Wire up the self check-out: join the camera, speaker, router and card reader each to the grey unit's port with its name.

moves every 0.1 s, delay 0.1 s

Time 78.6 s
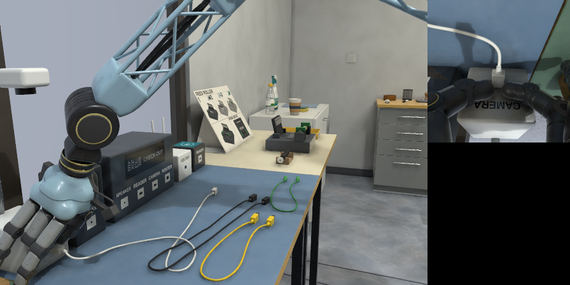C512 R423579412460590517461500408009t500482659i530594677m500514661r470595676e541446406

hold
R495500502
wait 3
R495500503
hold
R494500503
R493500503
hold
R492500504
hold
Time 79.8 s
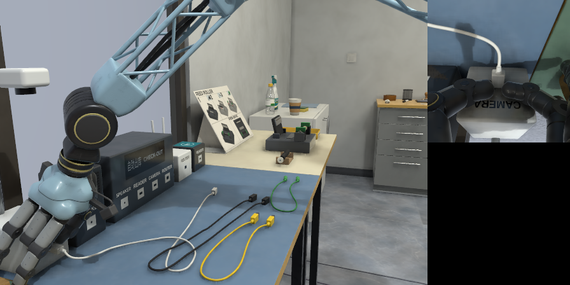C512 R422579412460590517461500408009t500482659i530594677m500514661r470595676e541446406

R491500504
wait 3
R492500504
R493500504
R494500503
R495500502
R497500502
R498500501
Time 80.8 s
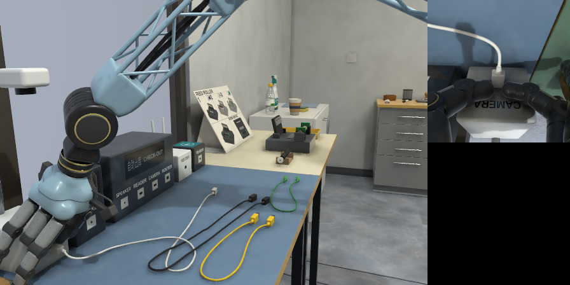C512 R422579412460590517461500408009t500482659i530594677m500514661r470595676e541446406

R499500501
R500500501
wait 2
Rt500514491m500478486
Rt500510494m500483490r500499500
Rt500508495m500487492
R501500500t500507496m500489494
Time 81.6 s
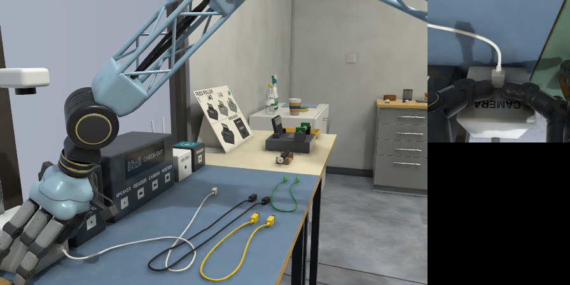C512 R422579412460590517461500408009t500482659i530594677m500514661r470594676e541446406

Rt500505496m500491495
R502500500t500505497m500492496
R503500499t500504497i500500499m500493496r500501500
R504500499t500503498i500502499m500494497r500503499
R504500499i500505497r500505498
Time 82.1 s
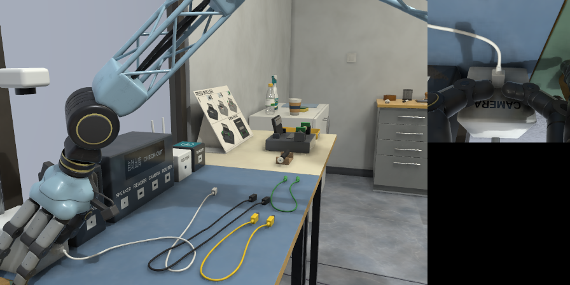C512 R423579412460590517461500408009t500482658i530594677m500514661r470594676e541445406

R503500499i500507497m500495497r500506497
R503500499i500507496r500507496
R503500499i500507497r500507496
Rt500502499i500506497r500506497
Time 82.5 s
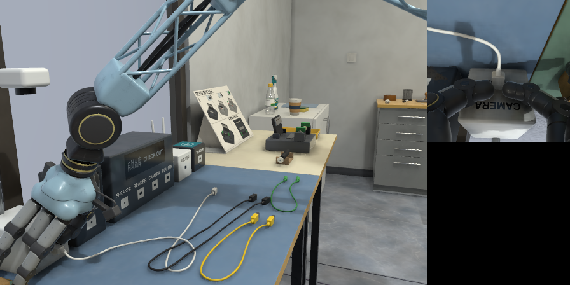C512 R424579412460590516461500408010t500482658i530601673m500515661r470601673e542444405

Ri500505497r500505497
Ri500503498r500504498
Ri500503498
Rr500503498
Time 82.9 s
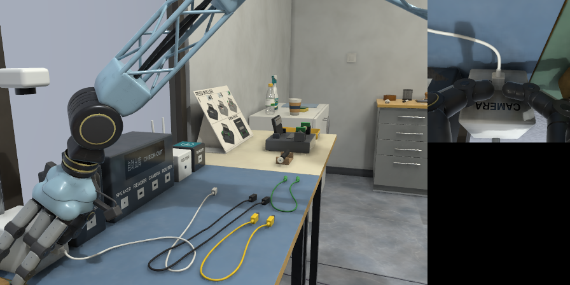C512 R424579412460590517461500408010t500482658i530607670m500515661r470606670e542444405

Ri500502499r500502499
Ri500502499r500502499
Rt500506497i500502498m500489494r500502499
Rt500511494i500500499m500481488r500499500
Rt500516490i500496503m500473481r500495503
Ri500494504r500492504
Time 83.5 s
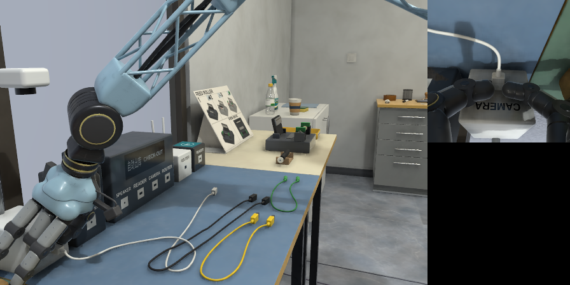C512 R424579412460590517461500408009t500482658i530609668m500514661r470609669e542444405

Rt500517490i500493504r500492505
Ri500493504r500492504
Ri500493504r500493504
R501500499i500493503m500472481r500494503
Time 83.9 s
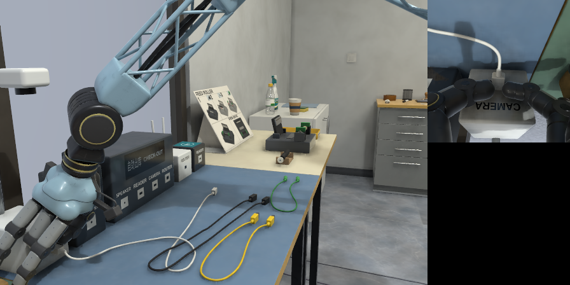C512 R424579412460590517461500408009t500482659i530602673m500515661r470601673e542444405

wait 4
R500500500
hold
R499500500
R498500501t500514491i500498501m500477484r500498501
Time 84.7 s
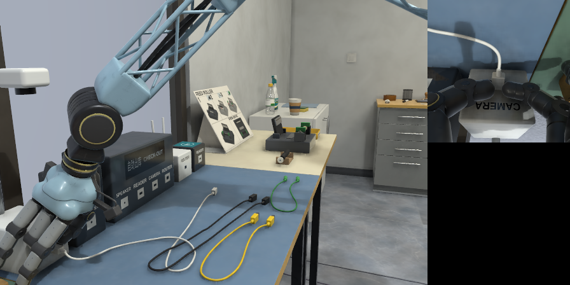C512 R424579412460590517461500408009t500482659i530595676m500514661r470595676e542444405

R497500501t500510494i500495502m500482489r500495502
R495500502i500497502m500483489r500497501
R494500502t500511493i500500501m500480487r500499500
R494500503t500513492i500502499m500478486r500502499
R494500503t500515491m500476485
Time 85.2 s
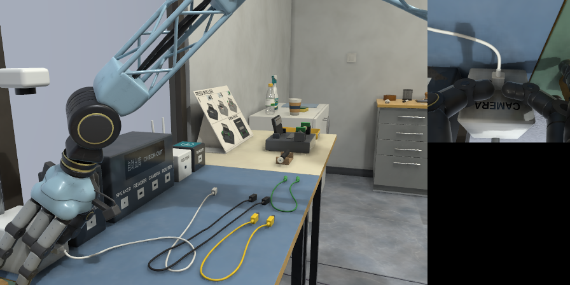C512 R423579412460590517461500408009t500482659i530593677m500514661r470592677e541445406

R494500503t500517490i500501499m500474483
R493500503t500517489m500473482
R493500504
R492501504i500501500
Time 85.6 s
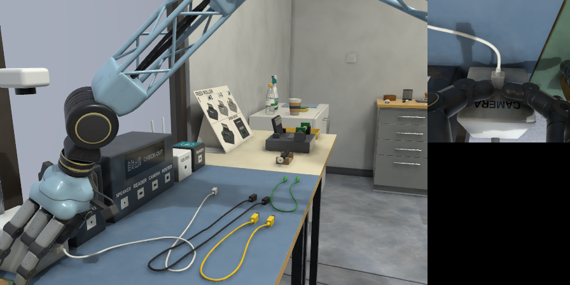C512 R423579412460590517461500408009t500482659i530593676m500514661r470593677e541446406

R492501504
R491501504
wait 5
R492501504
R493500504
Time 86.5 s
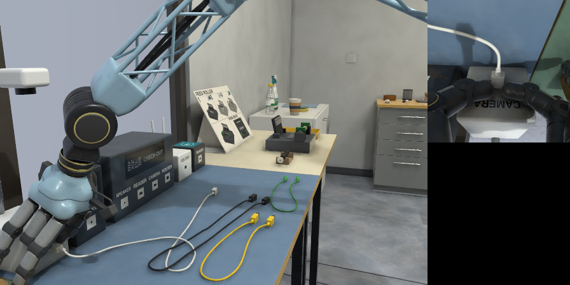C512 R422579412460590517461500408009t500482659i530595676m500514660r470593677e541446406

R494500503
R495500503
R496500502
R497500502
R498500502
R500501501
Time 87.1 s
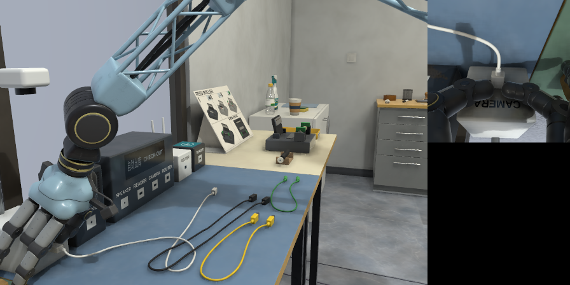C512 R423579412460590517461500408009t500482659i530595676m500514660r470593677e541446406

R501501501
R502501500
hold
R503501500
hold
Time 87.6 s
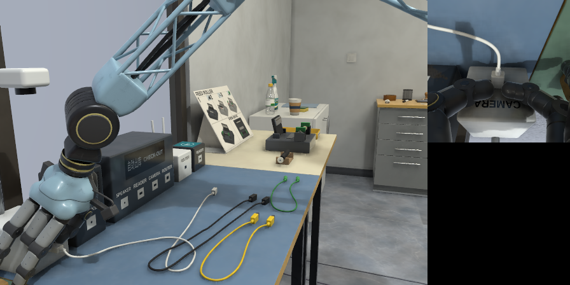C512 R423579412459590517461500408009t500482659i530595676m500514661r470593677e541445406

hold
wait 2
Rt500509495m500486492
Rt500500499m500499500
Rt500499500m500501500
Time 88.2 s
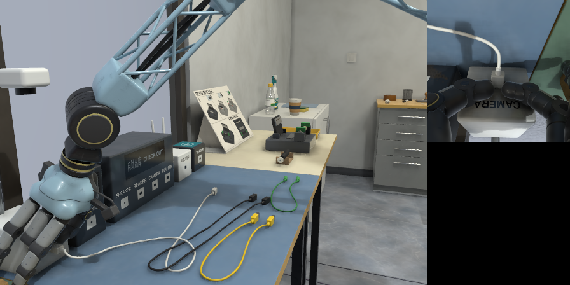C512 R423579412460590517461500408009t500482659i530595676m500514661r470593677e541445406

hold
Rt500498500m500501500
Rt500498500m500502500
Rt500495500i500502499m500506500r500502499
Ri500515492m500508500r500515492
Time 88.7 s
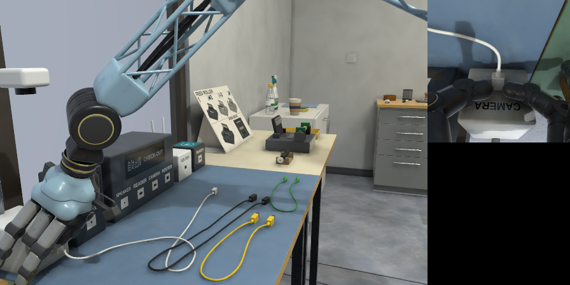C512 R424579412460590517461500408013t500480659i530595676m500516661r470593677e542445406

Rt500497499i500517491m500505499r500517491
Ri500519488r500517490
Ri500516489r500515490
Ri500509494m500499500r500513490
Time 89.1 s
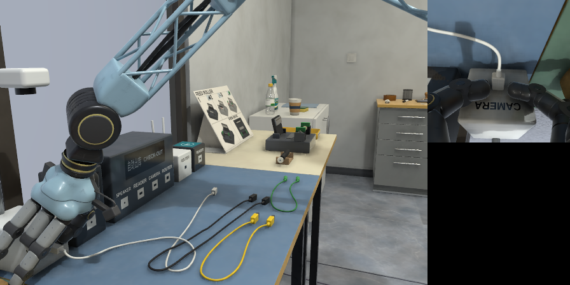C512 R423579412460590517461500408022t500477658i530613666m500522660r470611667e542445406

Ri500510491r500511492
hold
R500499500i500504497
R501499499i500503497r500501499
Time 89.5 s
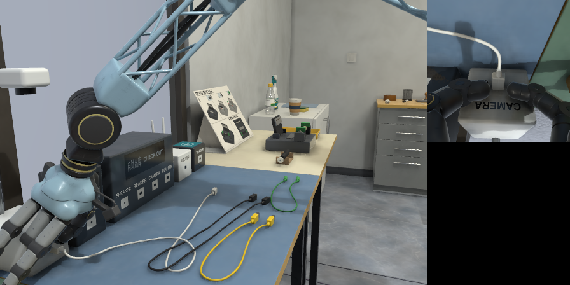C512 R423579412460590517461500408021t500476658i530623658m500521660r470624657e541445406

R504498498
R507498497i500503497
R509497496i500502499
R511497496
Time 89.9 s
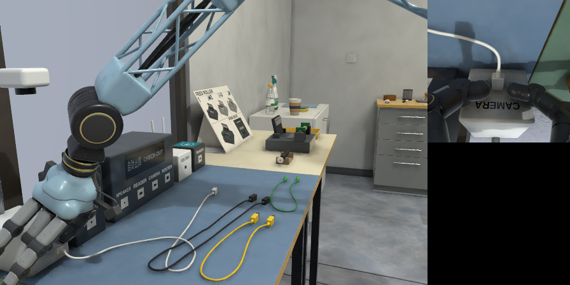C512 R425579411460590517461500408021t500476658i530625656m500521660r470625657e543443405

R511494495i500499501
R512492495
R513489495
R515486494
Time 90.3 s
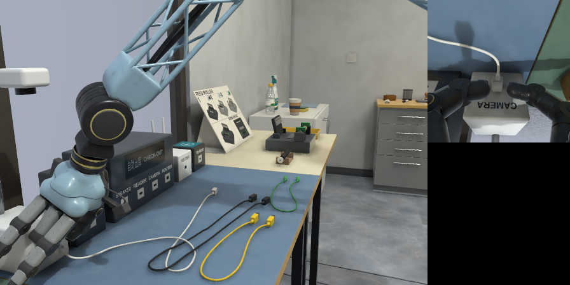C512 R430576409460590516461499408021t500476658i530625657m500521660r470625657e546437402

R516482493
R517480493
R513484495
R507491498
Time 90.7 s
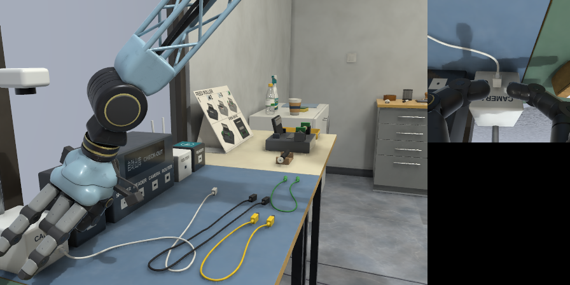C512 R436569407459590516461499408021t500476658i530625657m500521660r470625657e551429400

hold
hold
hold
R504498505500501500500t500499500m500502500
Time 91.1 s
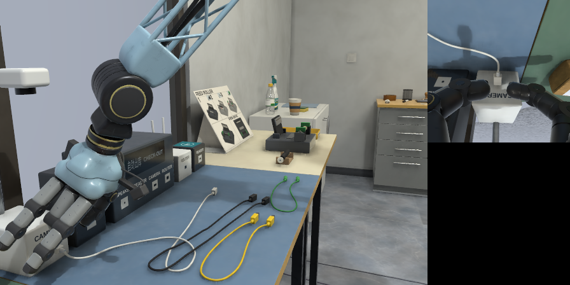C512 R437568406460590517461500408021t500476658i530625657m500521660r470625657e551429400

R509497511t500495500m500506500
R515495519500502500500t500492500m500509500
R520495525499503499500t500489501m500511500
R523495530499503499500t500488503m500511503
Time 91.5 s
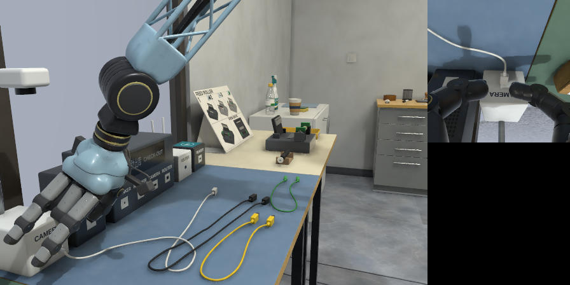C512 R440567410460590517460500408030t500473658i530625657m500526660r470625657e553426401

R524495533499504500500t500488509m500511509
R525496534499504500500t500489512m500509512
R524496533498504499500t500488515m500506512
R524496535498504499500t500488511m500511510
